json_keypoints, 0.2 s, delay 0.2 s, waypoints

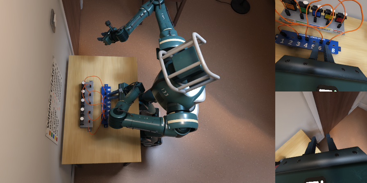R 436 -411 166, 58 -40 -71, -56 -83 1, 34. L 372 -44 64, 75 -1 -66, -2 -100 0, 19. Base. Camera 423 465 1505, -14 -35 -93, -99 5 13
{"right": {"points": [366.0, -363.2, 250.7, 450.8, -388.8, 165.4, 420.9, -433.4, 165.9]}, "left": {"points": [282.3, -42.7, 143.0, 372.1, -63.8, 63.7, 372.8, -25.2, 63.8]}, "base": [0.0, 0.0, 0.000]}

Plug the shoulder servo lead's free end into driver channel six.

{"right": {"points": [365.5, -363.3, 250.9, 450.5, -388.2, 165.7, 420.6, -432.8, 165.7]}, "left": {"points": [263.9, -43.1, 185.1, 353.6, -64.0, 105.8, 354.3, -25.3, 105.9]}, "base": [0.1, -0.3, 0.001]}
